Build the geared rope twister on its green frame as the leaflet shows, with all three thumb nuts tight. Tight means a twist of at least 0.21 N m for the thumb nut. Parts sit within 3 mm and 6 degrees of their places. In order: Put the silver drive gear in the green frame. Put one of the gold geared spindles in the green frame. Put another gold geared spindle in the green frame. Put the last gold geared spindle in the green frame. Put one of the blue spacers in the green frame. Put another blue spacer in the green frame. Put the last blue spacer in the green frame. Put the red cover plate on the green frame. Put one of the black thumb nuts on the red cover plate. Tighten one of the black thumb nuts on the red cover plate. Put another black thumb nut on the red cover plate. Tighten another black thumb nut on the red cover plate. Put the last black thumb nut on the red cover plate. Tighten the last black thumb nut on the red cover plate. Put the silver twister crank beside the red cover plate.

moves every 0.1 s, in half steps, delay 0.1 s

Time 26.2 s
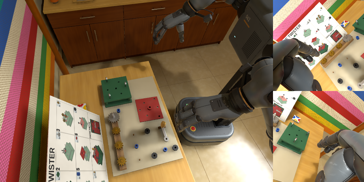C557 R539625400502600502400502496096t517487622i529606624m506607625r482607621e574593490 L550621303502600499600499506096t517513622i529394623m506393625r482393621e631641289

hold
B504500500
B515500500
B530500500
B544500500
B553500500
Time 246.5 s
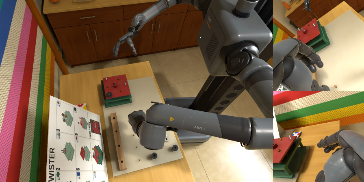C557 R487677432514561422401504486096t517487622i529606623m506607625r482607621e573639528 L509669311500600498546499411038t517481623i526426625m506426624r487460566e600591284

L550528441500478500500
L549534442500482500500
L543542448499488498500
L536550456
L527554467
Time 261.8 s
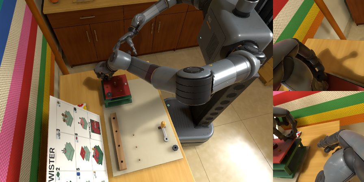C557 R487677432514561422401504486096t517487622i529606623m506607625r482607621e573639528 L462678387501600499586499449018t517472623i525437625m506438624r486457556e540592316

L498504497499552498500
L498504497499552498500e496524498
L498504497500554500500
L498504497500556500500
L498504497500558500500
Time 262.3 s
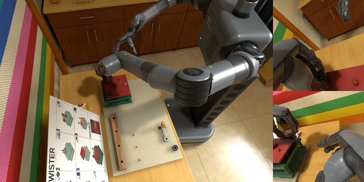C557 R487677432514561422401504486096t517487622i529606623m506607625r482607621e573639529 L461678387500600498552499414018t517472623i525437625m506438624r486457556e538599316

L499504498500560500500
L499504498499560498500
L498504497499560498500
L498504497502560499500e475530546
L498502497500558500500
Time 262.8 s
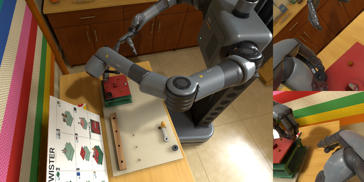C557 R487677432514561422401504486096t517487622i529606623m506607625r482607621e573639528 L461678388499600499499499400018t517472623i525437625m506438624r486457556e533611323

L497502499500558500500
L497504499500558500500
L497502499500560500500
L497502499497552499500
L497504499497540499500
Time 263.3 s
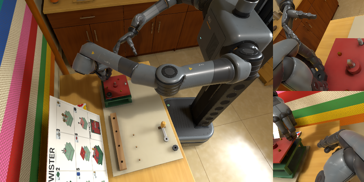C557 R487677432514561422401504486096t517487622i529606623m506607625r482607621e573639528 L461678389499600500449499414018t517472623i525437625m506438624r486457556e528616342

L497502499498524501500
L499502498500510500500t499485496i499510497
hold
hold
Lt500486496m500506498
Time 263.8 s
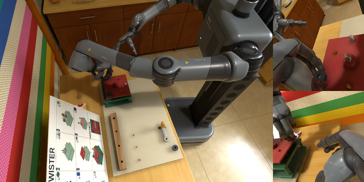C557 R487677432514561422401504486096t517487622i529606623m506607625r482607621e573639528 L461678389499600500440499420018t516472623i525437625m506437624r486457556e527616348

Lt500493499i500505499m500503500
Lt501500500i500499500m500501500
Lt500501500m500499500
Lt500501500i500498500m500498500
Lt500502500i500498500m500498500
Lt500503500i500497500m500497500
Lt500506500i501493500m500493500r500502504
Lt500503500i501493499r500503506
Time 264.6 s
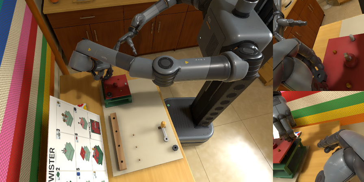C557 R487677432514561422401504486096t517487622i529606623m506607625r482607621e573639528 L460678389499600500440499420026t517475624i525432625m506433625r486457556e527617348

L500500500i500496499m500496500r500502507
Li500500499r500501506
Li500501500r500500505
hold
L498500501498478501500e505486462
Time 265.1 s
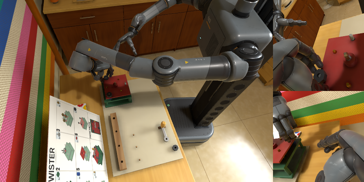C557 R487677432514561422401504486096t517487622i529606623m506607625r482607621e573639528 L460678389499600500440499420033t517478623i526428624m506428625r487460566e527617348

L498500501498446501500i500501500
L502500496500422500500e527474380
L504500495503406501500
L503498498503400501500e543452398
L503498501503406501500
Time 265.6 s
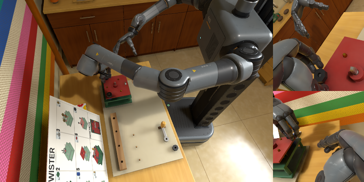C557 R487677432514561422401504486096t517487622i529606623m506607625r482607621e573639528 L460678387499600497498497400033t517478623i526429624m506428625r487459566e534608322

L501498502501412502500e531426462
L503502501501426502500
L501498502503442501500e512428509
L500498500503454501500
L499500498501458502500
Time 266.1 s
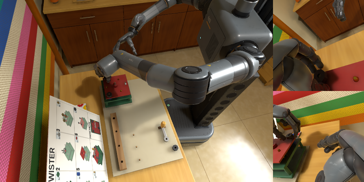C557 R487677432514561422401504486096t517487622i529606623m506607625r482607621e573639528 L461678387501600498562498421033t517478623i526429624m506428625r487459566e538590320

L502500499500458500500e503456524
L503500501500454500500
L502502499500448500500
L499500498501442502500
L497498499501436502500
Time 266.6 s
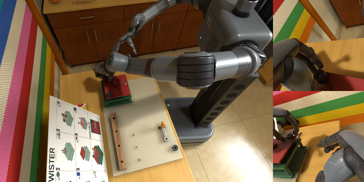C557 R487677432514561422401504486096t517487622i529606623m506607625r482607621e573639528 L462678387501600498589498455033t517478623i526429624m506428625r487459566e539587320

L499498503501420502500e485518514
L499500503500404500500
L499500503500396500500e470506561
L501500502500396500500
L501498502498396501500e469512583
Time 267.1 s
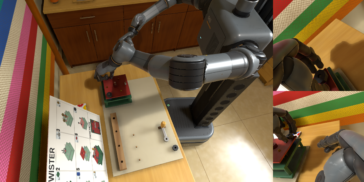C557 R487677432514561422401504486096t517487622i529606623m506607625r482607621e573639528 L463678387502600500594498535033t517478623i526429624m506428625r487459566e533591331

L500500500499394498500
L501500502499394498500e475530589
L504502502499394498500
L502500503499394498500
L502502503499402498500e492548585
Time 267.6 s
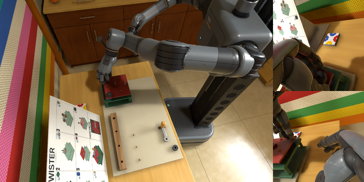C557 R487677432514561422401504486096t517487622i529606623m506607625r482607621e573639528 L463678389500600502523498597033t517478623i526429624m506428625r487459566e527600353

L504502502499438498500
hold
hold
Lt500497500i500502500m500503500
Lt500495500i500504500m500505500
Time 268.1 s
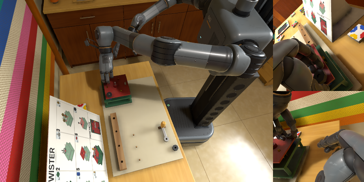C557 R487677432514561422401504486096t517487622i529606623m506607625r482607621e574639528 L463678390500600501486499599033t517478623i526429624m506428625r487459566e527604360

Lm500505500
Lt500496500i500504500m500505500
Lt500496500i500504500m500505500
Lt500501500i500504500m500505500
Lt500499500i500499500m500501500
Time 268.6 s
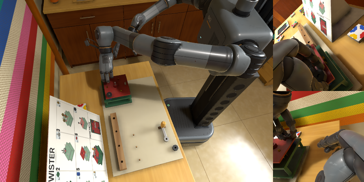C557 R487677432514561422401504486096t517487622i529606623m506607625r482607621e574639528 L463678390500600501486499599022t517473624i525434625m506435625r487459566e527604360

Lt501494499i500501500m500502499
Lt501487497i500504499m500504498r500500497
Lt501488497
Lt501492498i500503499r500500497
Lt501491498i500504499r500500497
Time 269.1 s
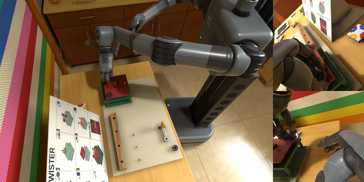C557 R487677432514561422401504486096t517487622i529606623m506607625r482607621e574639528 L463678390500600501486499599020t517471623i525434625m506436625r487459564e527604360

L499500498500502500500r500500497
L499500498500516500500r500500497
L499500498500534500500t501490497r500500497
L499500498500556500500t501489497i500504499m500505498
L499500498500572500500t501488497i500505499r500499497
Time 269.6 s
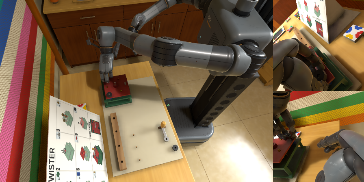C557 R487677433514561422401504486096t517487622i529606623m506607625r482607621e574639528 L463678390501600501504499600020t517472623i525435624m506436625r487459559e527600355

L499498498500580500500t501487496m500506497e511460439
L499498498502582499500i500505498
L499498498502580499500r500499499
L499498498501580502500e521472435
L499498498501582502500
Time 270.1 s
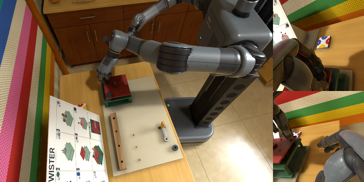C557 R487677432514561422401504486096t517487622i529606623m506607625r482607621e573639528 L464678388502600500570498571019t517472623i525435624m506437624r487458557e531592338

L499498498500582500500
L499498498500580500500e526490439
L499498498502580499500
L499498498502582499500e526494451
L497498499501582502500
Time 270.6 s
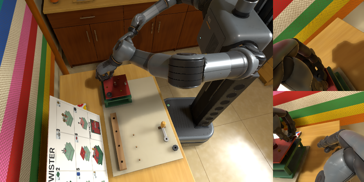C557 R487677432514561422401504486096t517487622i529606623m506607625r482607621e573639528 L463678387502600499600498504019t517471623i525435624m506437624r486458556e537590323

L499498498501582502500e517486478
L499498498502578499500
L497498499502564499500
L497498499501550502500
L497498499501542502500e496506500
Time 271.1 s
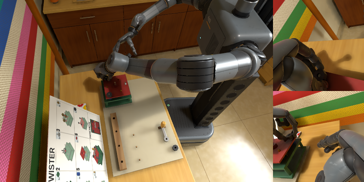C557 R487677432514561422401504486096t517487622i529606623m506607625r482607621e573639528 L462678387501600498580498441019t517471623i525434624m506437624r486458556e539584323

L497498502500542500500e497552469
L498498501500552500500e498590454
L497498499500560500500
L497498499500566500500
L498498501499574498500
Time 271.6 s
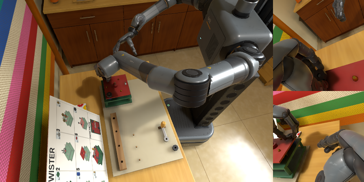C557 R487677432514561422401504486096t517487622i529606623m506607625r482607621e573639528 L461678387499600498544498410019t518471623i525434624m506437624r486458556e537602316

L498498501501580497500
L498498501502580499500
L500498500500580500500e466534578
L500498500499582498500
L500498500499572498500
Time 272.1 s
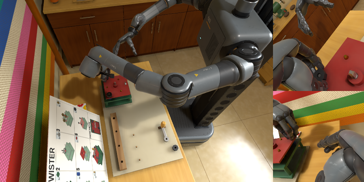C557 R487677432514561422401504486096t517487622i529606623m506607625r482607621e574638528 L460678388498600499473498404019t518471623i525434624m506436624r486458556e529614334

L501498502499556498500t499488497i500507498m500505498
L501498502499536498500
hold
L501498502498504501500
hold
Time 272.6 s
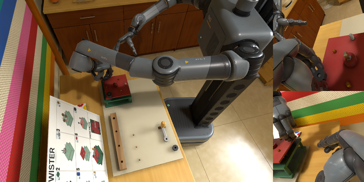C557 R487677432514561422401504486096t517487622i529606623m506607625r482607621e573639528 L460678389499600500440499420019t517471623i525434624m506436624r486458556e527616348

hold
L500498500
hold
hold
Lt500494498i500503499m500503499
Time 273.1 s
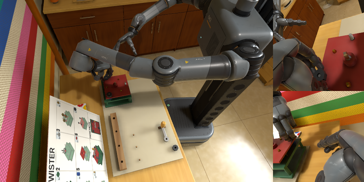C557 R487677432514561422401504486096t517487622i529606623m506607625r482607621e574639528 L460678389498600499440498420020t517471623i525434624m506436624r486458556e527616348

Lt500501500i500501500m500501500
Li500499500m500499500
L500500500t500501500i500498500m500498500
Lt500502500i500498500m500497500
Lt500503500i500497500m500497500
Lt500503500i500497500m500497500
Lt500503500m500497500r500501502
Lm500497500r500501505
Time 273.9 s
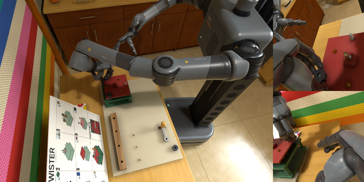C557 R487677432514561422401504486096t517487622i529606623m506607625r482607621e574639528 L460678389498600499440498420028t517475623i526430624m506432624r486458556e527616348

Lt500502500r500501505
Lr500501506
Lm500499500r500501505
L500498500500482500500r500501504
L500500500500450500500e513486412
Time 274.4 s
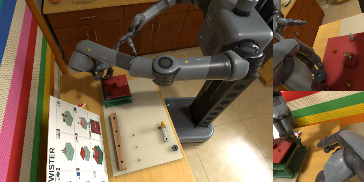C557 R487677432514561422401504486096t517487622i529606623m506607625r482607621e574639528 L460678389498600499441498419032t517477623i526429624m506429624r487460565e527616345

L501500497500426500500r500500501
L502498496500410500500r500500501
L502498499503400501500e541462395
L503498501503406501500
L503498501501416502500
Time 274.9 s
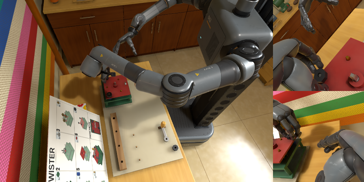C557 R487677432514561422401504486096t517487622i529606623m506607625r482607621e573639528 L461678387500600497513498401032t517477623i526429624m506429624r487460567e535607319

L500500500501424502500e523432476
L500500500503434501500
L500498500501444502500
L501498502501450502500e504440518
L503500501501450502500
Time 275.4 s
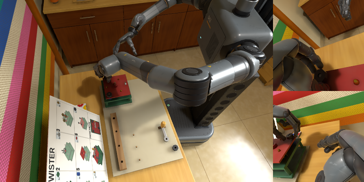C557 R487677432514561422401504486096t517487622i529606623m506607625r482607621e573639528 L461678387501600498568498427032t517477623i526429624m506429624r487460567e539590318

L503502501500444500500
L502502499502438499500
L497498499501434502500e495520496
L497498499501420502500
L499498503501404502500e475512536
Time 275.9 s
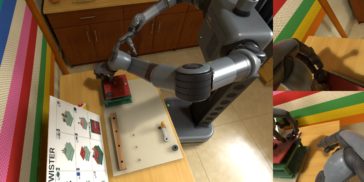C557 R487677432514561422401504486096t517487622i529606623m506607625r482607621e574638528 L462678387502600499597498475032t517477623i526429624m506429624r487460567e538593319

L499500503500396500500
L499498503498396501500e465508573
L500502500497394499500
L500500500499394498500e469518587
L501500502499394498500
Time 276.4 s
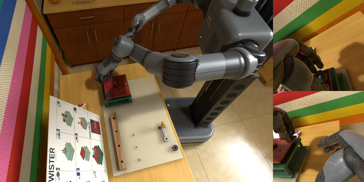C557 R487677432514561422401504486096t517487622i529606623m506607625r482607621e574639528 L463678388501600501576498565032t517478623i526429624m506429624r487460567e530597337

L501498502499394498500
L503500501499394498500e485540589
L503502501499398498500
L504502502499430498500
hold
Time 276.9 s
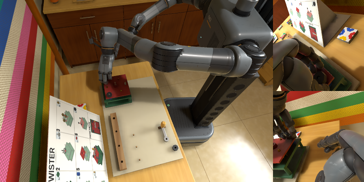C557 R487677432514561422401504486096t517487622i529606623m506607625r482607621e574638528 L463678389500600502491498600032t517478623i526429624m506429624r487460567e526607358

hold
L502498499500500500500m500501500
Lt500496500i500503500m500504500
L501500502
Lm500504500
